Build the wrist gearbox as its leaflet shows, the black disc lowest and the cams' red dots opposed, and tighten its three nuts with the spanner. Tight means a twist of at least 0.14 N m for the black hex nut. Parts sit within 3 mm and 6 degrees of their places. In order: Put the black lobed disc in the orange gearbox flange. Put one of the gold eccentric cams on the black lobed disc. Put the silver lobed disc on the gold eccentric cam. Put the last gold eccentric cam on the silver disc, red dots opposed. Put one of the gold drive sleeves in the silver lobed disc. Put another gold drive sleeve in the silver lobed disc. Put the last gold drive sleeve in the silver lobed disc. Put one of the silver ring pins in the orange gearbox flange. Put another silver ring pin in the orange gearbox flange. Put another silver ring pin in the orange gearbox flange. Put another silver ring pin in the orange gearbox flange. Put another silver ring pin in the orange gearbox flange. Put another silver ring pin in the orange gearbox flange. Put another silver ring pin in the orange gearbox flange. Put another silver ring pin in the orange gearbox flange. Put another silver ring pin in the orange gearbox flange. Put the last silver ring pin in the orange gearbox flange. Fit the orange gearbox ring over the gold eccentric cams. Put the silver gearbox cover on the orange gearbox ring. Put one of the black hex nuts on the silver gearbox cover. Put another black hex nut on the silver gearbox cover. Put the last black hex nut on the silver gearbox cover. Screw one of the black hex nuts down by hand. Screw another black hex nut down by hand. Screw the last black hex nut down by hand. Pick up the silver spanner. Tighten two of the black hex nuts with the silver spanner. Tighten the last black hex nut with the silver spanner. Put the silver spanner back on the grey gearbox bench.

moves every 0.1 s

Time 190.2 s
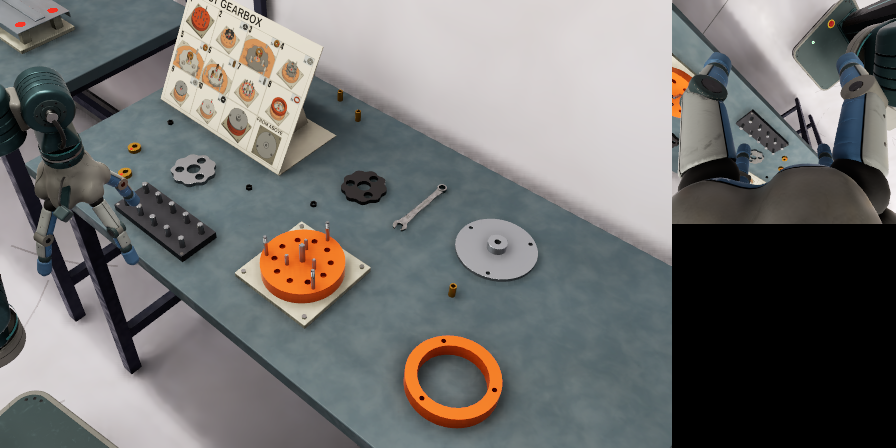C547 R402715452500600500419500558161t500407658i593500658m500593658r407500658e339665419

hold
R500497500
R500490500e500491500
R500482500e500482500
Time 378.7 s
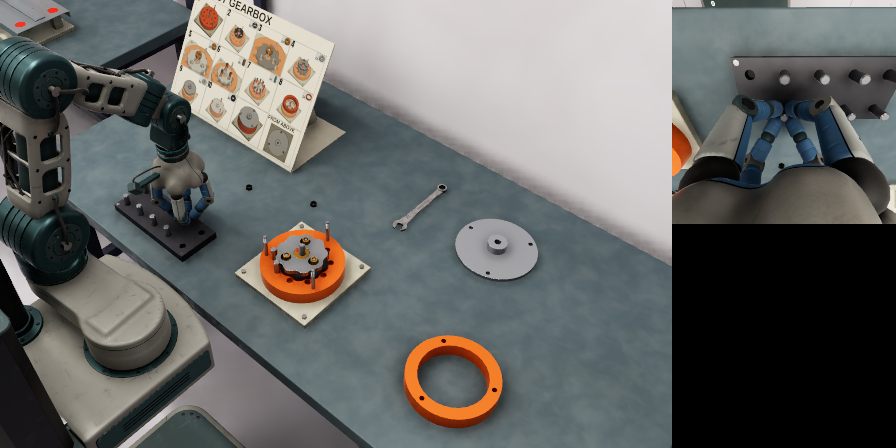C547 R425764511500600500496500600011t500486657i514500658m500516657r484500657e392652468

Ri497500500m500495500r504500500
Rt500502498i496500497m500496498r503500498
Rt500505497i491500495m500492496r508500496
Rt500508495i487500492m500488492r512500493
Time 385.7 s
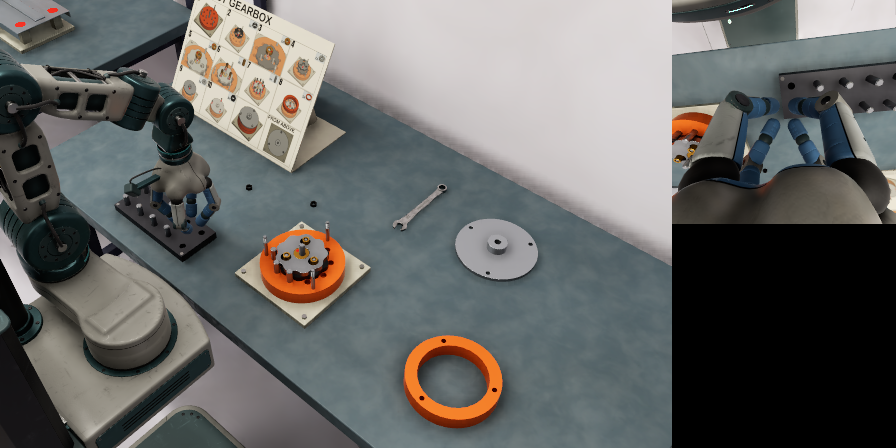C547 R428753497500600499506501600024t500479657i521500657m500521657r479500658e384649457

R460511522501502500500
R472508516501501501500
R484505510501501501500
R493502504
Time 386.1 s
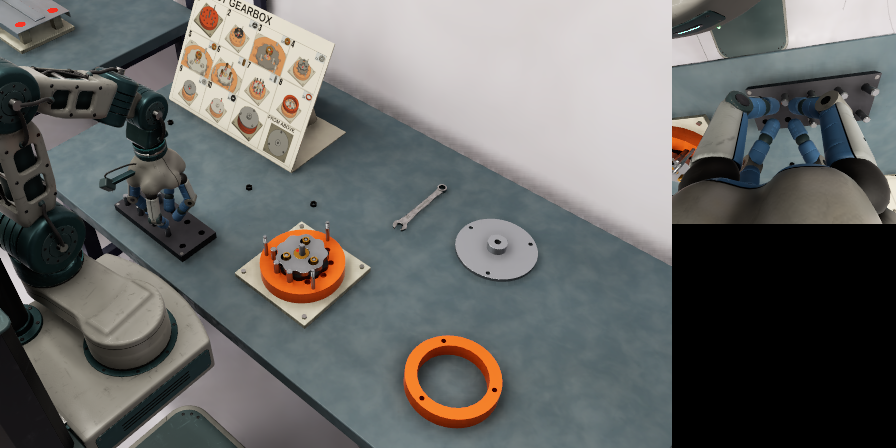C547 R418756503500600500508500600024t500479657i521500657m500521657r479500658e383649456

hold
hold
hold
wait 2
R501500500
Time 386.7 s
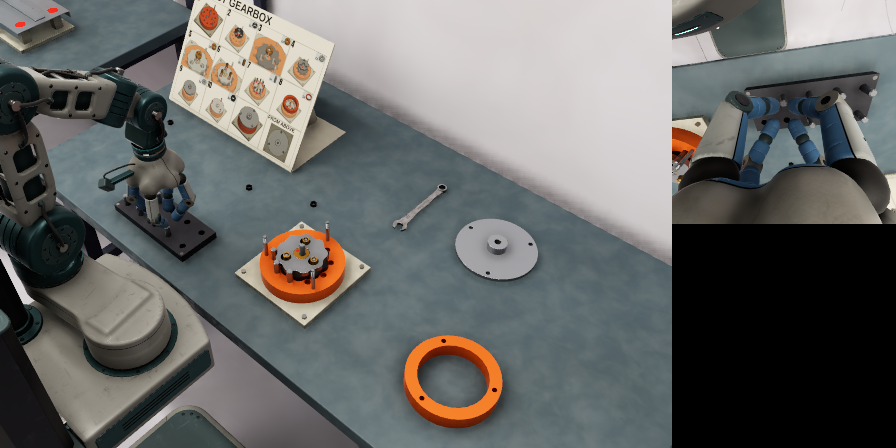C547 R417756503500600500508500600024t500479657i521500657m500521657r479500658e383649456

hold
hold
hold
R499505498
R498511497
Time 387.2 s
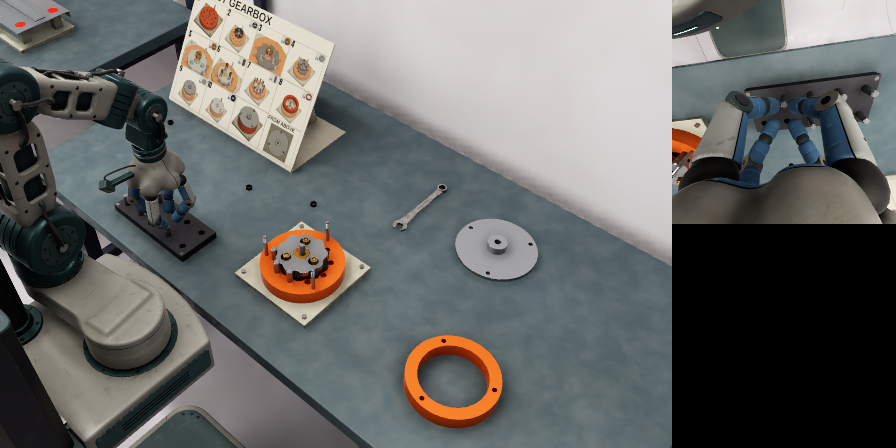C547 R417758503500600500508500600024t500479657i521500657m500521657r479500658e383649456

R498513497
R499513498
R500513499
R500511500t500505500i495500500m500496500r505500500
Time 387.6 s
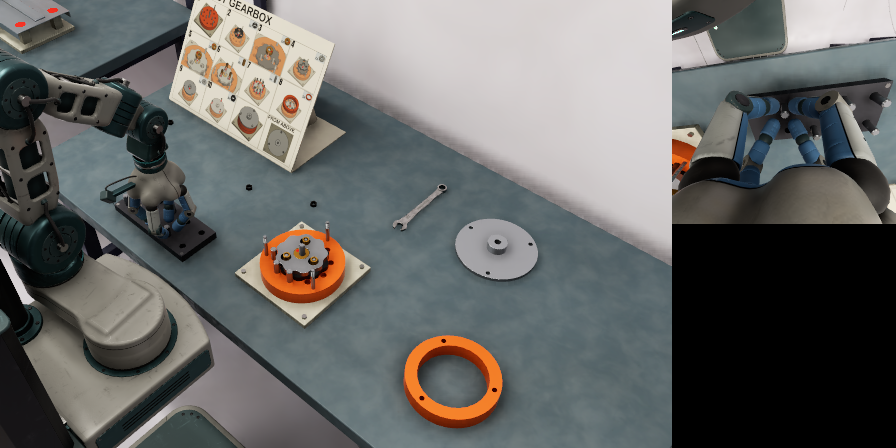C547 R417763502500600500508500600024t500479657i521500657m500521657r479500658e385650459

R500506500
Rt500505500r506500500
Rt500505500i495500500m500496500r506500500
Rt500505500i495500500m500496500r506500500
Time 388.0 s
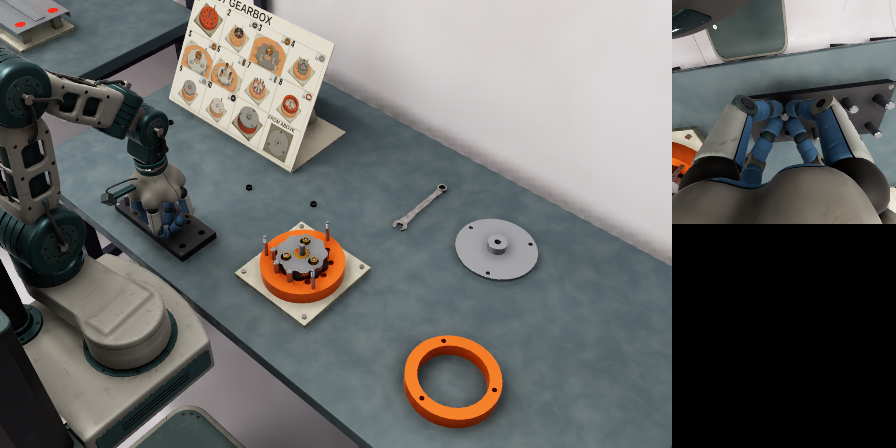C547 R417764502500600500508500600012t500485658i516500657m500516657r486500658e386650460

Rt500505500i495500500m500496500r506500500
Ri499500500m500496500r501500499
Rt500503498i496500497m500497498r505500497
Rt500505496i491500494m500492495r510500494
Rt500508495i486500492m500488493r515500492
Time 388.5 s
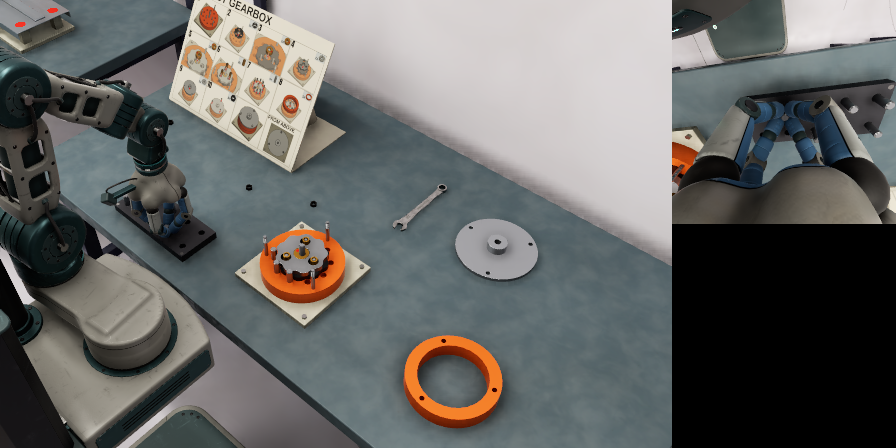C547 R417764502500600500508500600008t500488657i514500657m500515657r487500658e386650460

Ri487500494r514500493
Ri488500494r513500493
hold
hold
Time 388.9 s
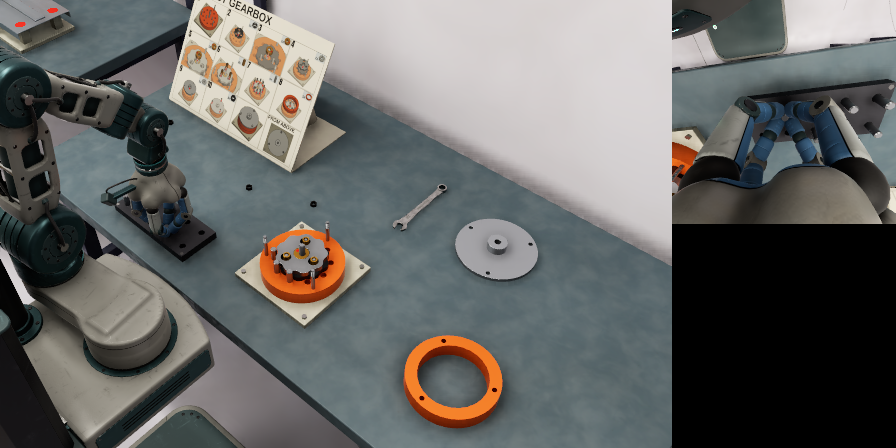C547 R417764502500600500508500600007t500488657i514500657m500514657r488500657e386650460

R500498500
R500490500
R501481500
R506474497
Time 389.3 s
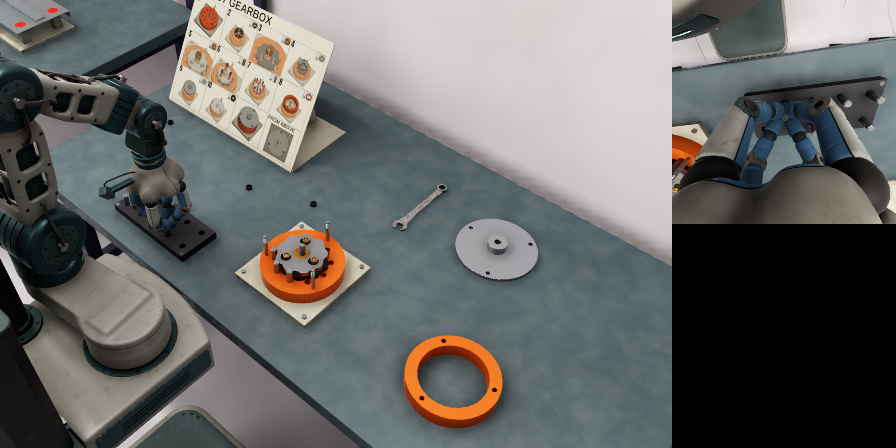C547 R417759502500600500508500600007t500488657i514500657m500514657r488500657e384649457

R513472494
R526477488499501500500
R540482481e505500501
R550484476500502501500
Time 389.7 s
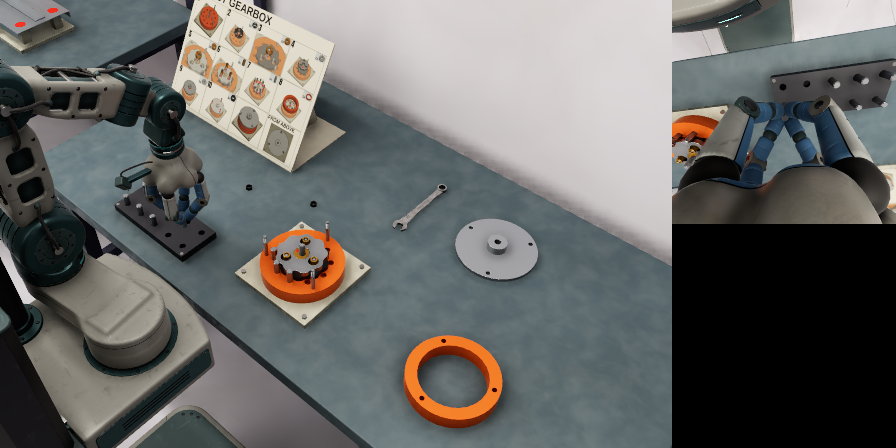C547 R430749496500600500509500600007t500488657i514500657m500514657r488500657e382649454

R555483472500502500500
R557482473
R557483473499502500500
R557484471
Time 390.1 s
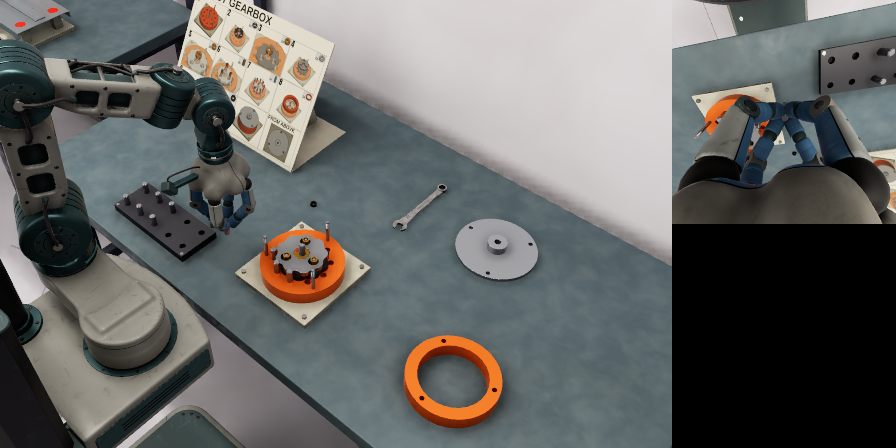C547 R454742484499600500512500599007t500488657i514500657m500514657r488500657e390649460

R558487472500502499500
R558491472500502499500
R557494472
R552497474499502499500e544508504
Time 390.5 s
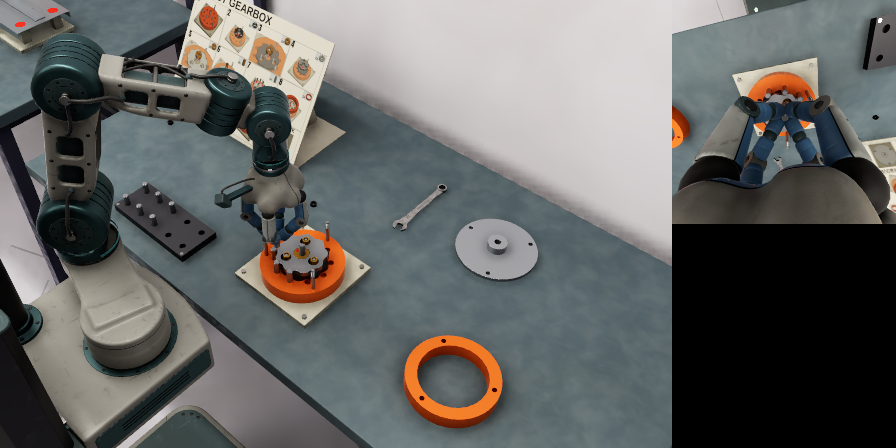C547 R478738472499600500514500599007t500488657i514500657m500514657r488500657e407651466

R544502479
R528513486500501499500
R516524493
R506527497
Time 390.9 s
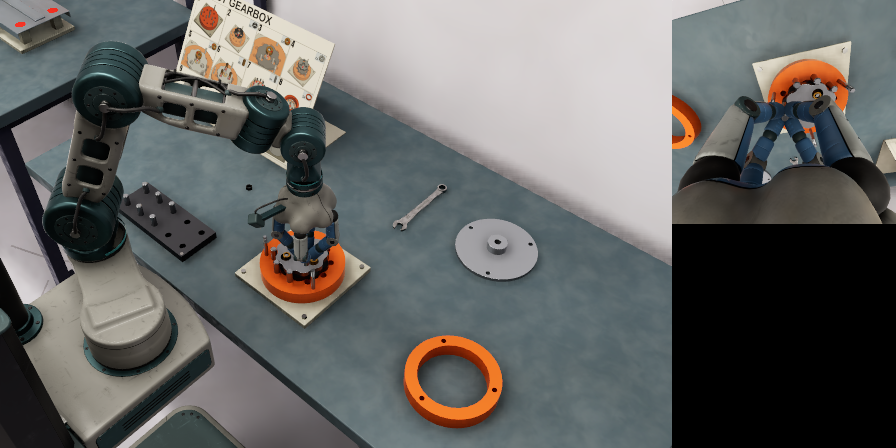C547 R489745466499600500516500599007t500488657i514500657m500514657r488500657e421654466

R501522499
R500513500
hold
hold
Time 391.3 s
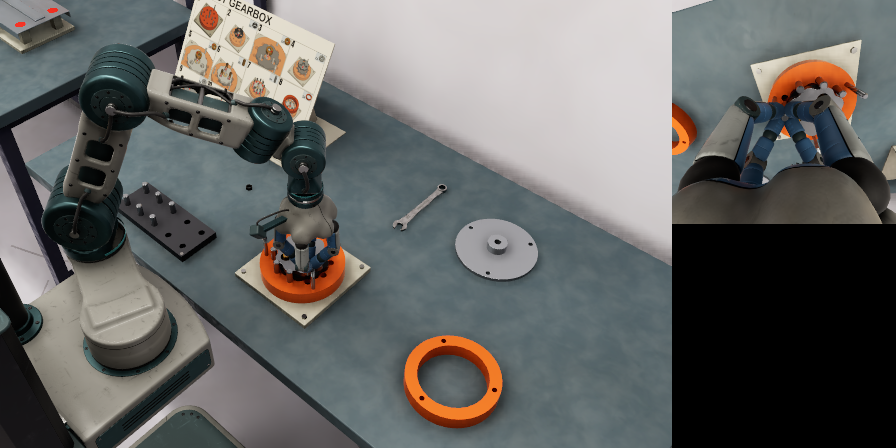C547 R489750466500600500516500599007t500488657i514500657m500514657r488500657e423655466

hold
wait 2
R499502500
R499505500
R500506500
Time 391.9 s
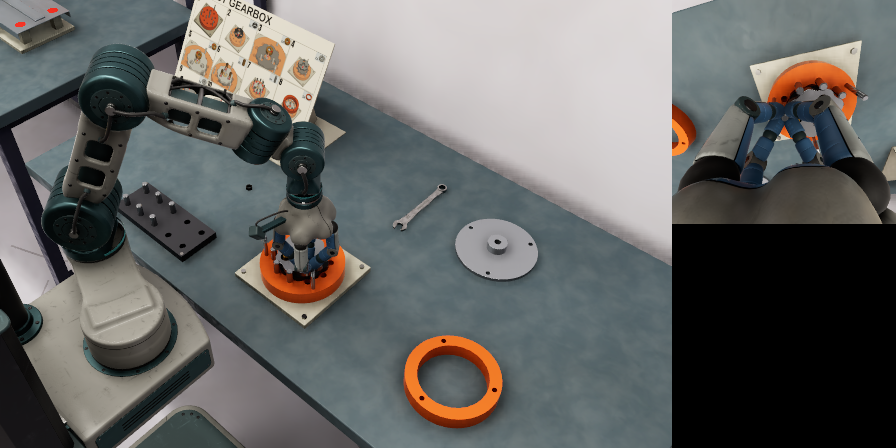C547 R489751466500600500516500599007t500488657i514500657m500514657r488500657e423655466

R500506500
R500506500
R500505500
R500505500
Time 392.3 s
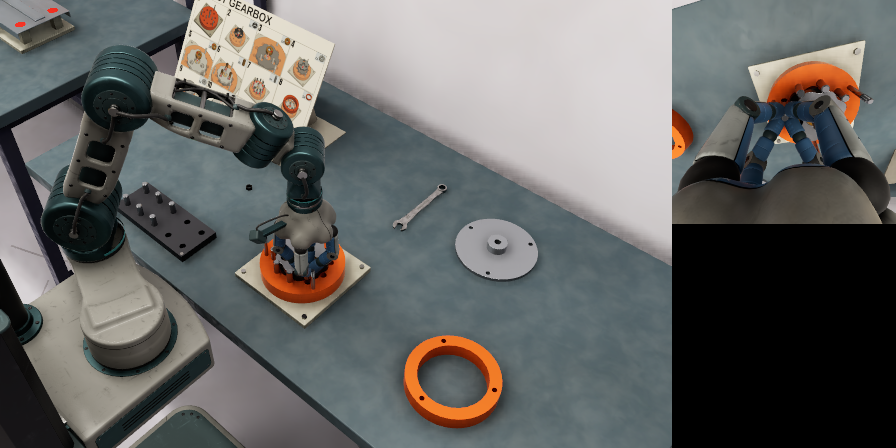C547 R489753466500600500516500599007t500488657i514500657m500514657r488500657e424655466

R500506500
R500506500
R500506500
R500506500
